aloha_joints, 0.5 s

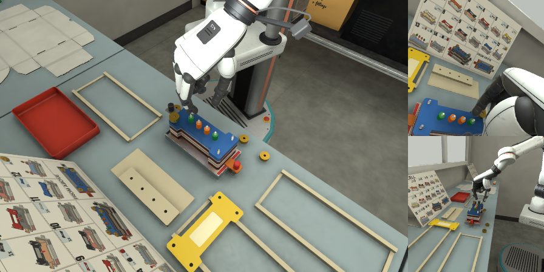R joints -61 8 104 -58 69 64, 422 433 146, -2 -1 -100, 100 -8 -2, 20, tips 21 38 177, 22 95 178, 9 62 105, -14 57 94, -31 55 85. Torso joints 428. Base. Camera 632 753 561, -32 -48 -82, -85 53 2
[-1.070, 0.133, 1.811, -1.015, 1.210, 1.123, 0.14, 0.021, 0.038, 0.177, 0.022, 0.095, 0.178, 0.009, 0.062, 0.105, -0.014, 0.057, 0.094, -0.031, 0.055, 0.085, 0.428, 0.000, 0.000, 0.000]

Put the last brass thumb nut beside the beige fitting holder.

[-0.796, 0.030, 1.961, -0.521, 0.647, 0.397, 0.14, 0.022, 0.038, 0.176, 0.022, 0.095, 0.178, 0.009, 0.062, 0.105, -0.014, 0.057, 0.094, -0.030, 0.056, 0.084, 0.428, 0.000, 0.000, 0.000]
